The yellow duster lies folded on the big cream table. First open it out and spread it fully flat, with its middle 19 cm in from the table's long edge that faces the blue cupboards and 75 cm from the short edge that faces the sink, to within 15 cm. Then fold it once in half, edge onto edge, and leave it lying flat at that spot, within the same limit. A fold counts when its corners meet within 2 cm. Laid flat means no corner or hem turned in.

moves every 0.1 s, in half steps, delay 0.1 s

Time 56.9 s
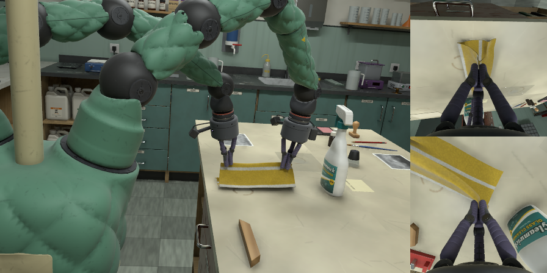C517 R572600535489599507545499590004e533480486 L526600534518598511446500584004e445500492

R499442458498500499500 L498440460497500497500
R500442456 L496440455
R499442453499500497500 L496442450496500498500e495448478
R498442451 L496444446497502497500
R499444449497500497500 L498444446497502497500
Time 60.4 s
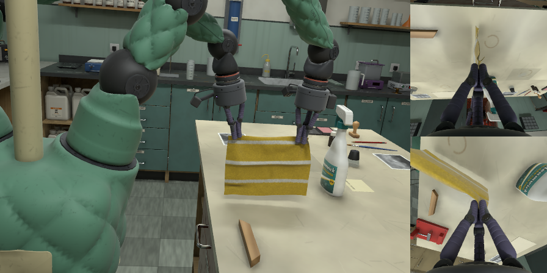C517 R573573509493600504545499589004e521457467 L528572507523597506446508584004e439473477

hold
hold
hold
hold
hold
hold
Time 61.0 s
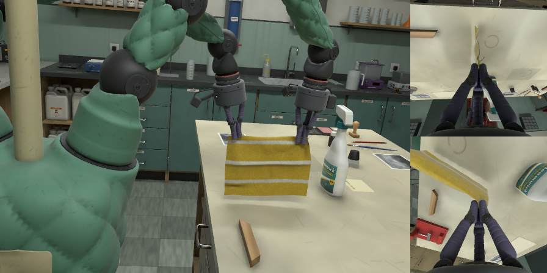C517 R573573509493600504545499589004e521457467 L528572507524597506446508584004e439473477

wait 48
L498498499
R498500504 L497504503
R499506508 L497510507501500498500
R497512516 L496516514
R495516520 L496520518
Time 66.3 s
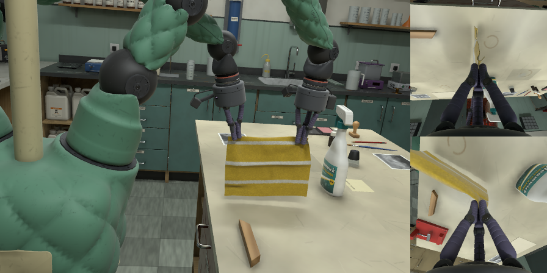C517 R573574510493600504545500589004e522458468 L528573509524597506447508584004e439474478

R496520523 L496524523
R497526525 L496526524
R498530530 L496530529
R496532533 L497532531
R494534537 L498536534499500497500
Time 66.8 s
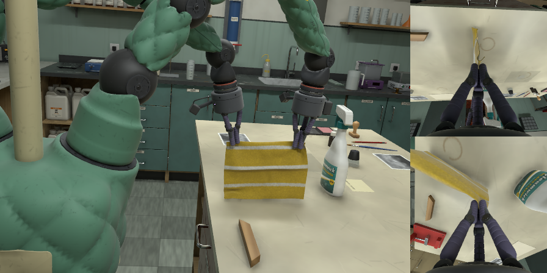C517 R573580516493600504545500589004e525462472 L527579514524597506447508584004e440479482

R494534539 L496536538
R495536541 L495538541
R497536545 L494540543
R497540547 L492540547
R496540549 L492542547
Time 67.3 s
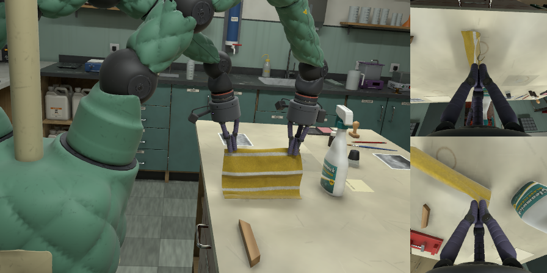C517 R572588525493600504545500589004e528468478 L527588523525597505447509584004e441486488

R494542548 L493542550501500498500
R494542548500500500500 L493544550
R495544546 L495544550
R497544545 L496542549501500498500
R495542546 L497540547
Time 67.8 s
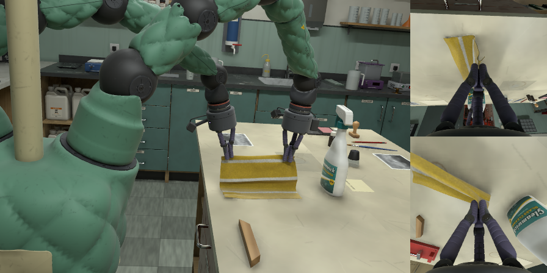C517 R572597535492600503545500589004e532477486 L526597533526597505447510584004e442495495

R493540545502500501500 L497538545499500497500
R491538544 L497536545
R491538544 L496534542
R492536542 L495534540501500498500
R495532540 L494534537
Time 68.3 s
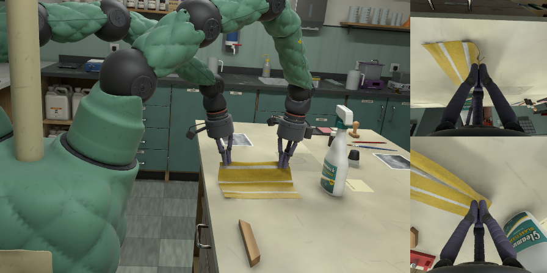C517 R571606544492600504545500590004e533485493 L526605543526596504447511584004e443505500

R499528537 L493532534
R501524533 L494528532501500498500
R500524530 L495524531
R497520525 L495522526
R496516523 L496518523
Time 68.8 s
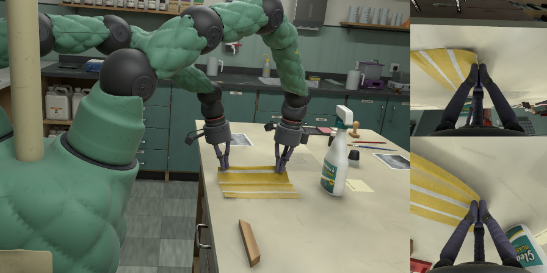C517 R571612551492600504545500589004e534493498 L525612550527596504447511584004e443514503

R496512518500500500500 L496512518
hold
L497500503
hold
hold
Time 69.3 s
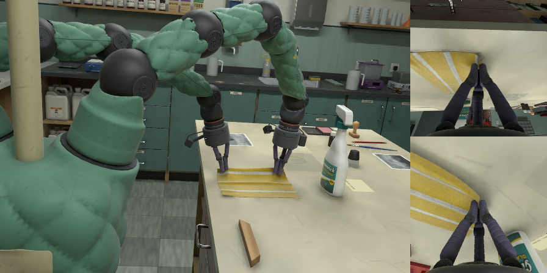C517 R570614554492600504545500589004e534495500 L525614552527596505447511584004e443517504

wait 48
R499500502 L497498501
R502502505500500500514 L499502506500500500514
R500504509500500500503 L499502508500500500504
R498504510500500500509 L500502511500500500509
R494500508 L498498510
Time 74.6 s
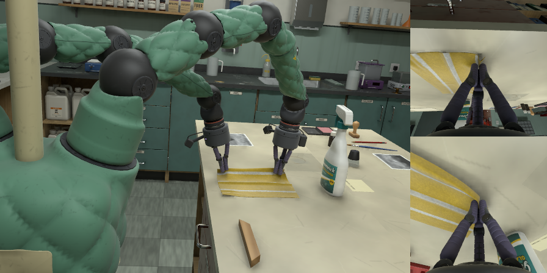C517 R571615555492600504545501589007e534497501 L525614554527596504447511584011e443519505

R491494509500500500513 L499494508501500498505
R491490511 L500492509
R491490511500500500518 L500490509501500498515
R491490511 L500490509500500500500
R491490509500500500507 L501488507500500500507
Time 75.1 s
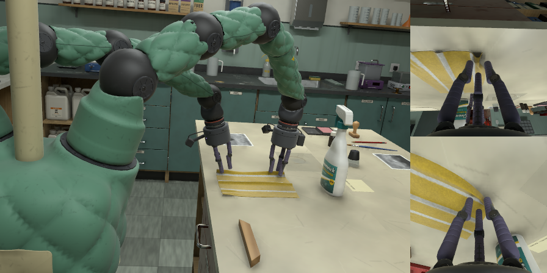C517 R570614558491600503545501589031e534497502 L526614556528596505447511584031e443522505

R490486508 L503484508
R490484507500500500503 L501482507500500500503
R492476503 L498478504
R496470498501500498503 L497470501500500500503
R498464495 L497464497
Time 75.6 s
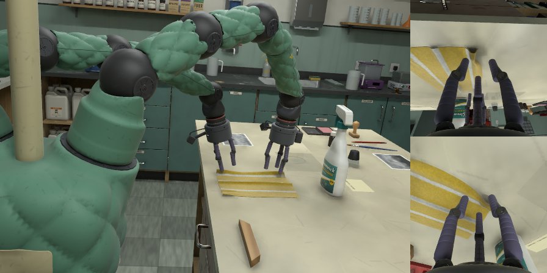C517 R568612559491600503545501589047e533496502 L526611558527596504447511584047e443523505

R498462490 L496462489
R496462485 L496462480499500502500
R497460483497500501505 L493462471497500501505
R496460479 L492462464497500503500
R498460475496500500500 L491462461497500503500
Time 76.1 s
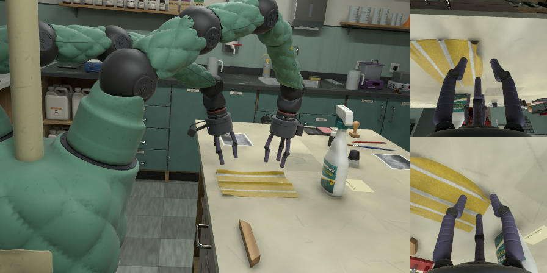C517 R568605558492600503545501589052e532490500 L526605556527596504447511584053e442515504

R498460475496500500500 L491462461496500505500
R500462476496500500500 L490464463496500505500
R498470484 L491474472
R498482490497500501505 L494484484497500501505
hold
